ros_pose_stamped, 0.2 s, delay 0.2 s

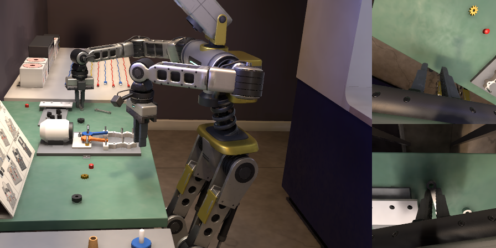R 452 -420 912, 0 0 -100, -100 -3 0, 9. L 400 320 1032, 0 0 -100, 14 -99 0, 26. Base. Camera 776 1571 1547, -36 -87 -33, -93 36 7
right_pose: {position: {x: 0.4525, y: -0.4195, z: 0.9120}, orientation: {x: -0.719, y: 0.695, z: 0.001, w: 0.000}}
right_gripper: {position: 0.0089}
left_pose: {position: {x: 0.4000, y: 0.3199, z: 1.0320}, orientation: {x: 0.998, y: 0.069, z: -0.001, w: 0.001}}
left_gripper: {position: 0.0261}
base: {forward: 0.0000, left: 0.0000, turn_left: 0.000}

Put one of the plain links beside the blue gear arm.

right_pose: {position: {x: 0.4521, y: -0.4162, z: 0.9426}, orientation: {x: -0.743, y: 0.669, z: 0.000, w: 0.001}}
right_gripper: {position: 0.0000}
left_pose: {position: {x: 0.4001, y: 0.3196, z: 1.0321}, orientation: {x: 0.998, y: 0.069, z: -0.001, w: 0.001}}
